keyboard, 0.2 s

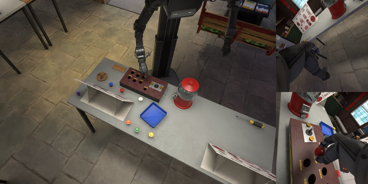R 60 1157 912, 0 100 -1, 30 -1 -95, 28, tips 13 18 104, 20 59 106, 6 58 106, -9 36 47, -18 35 43. L 748 1137 1115, 0 100 0, 15 0 99, 33, tips 13 -8 92, 13 -70 93, 5 -37 62, -8 -34 55, -18 -33 50. Base. Camera 2090, 0 84 54, 100 0 0

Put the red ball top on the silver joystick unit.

R> d35 r6 s26 x15
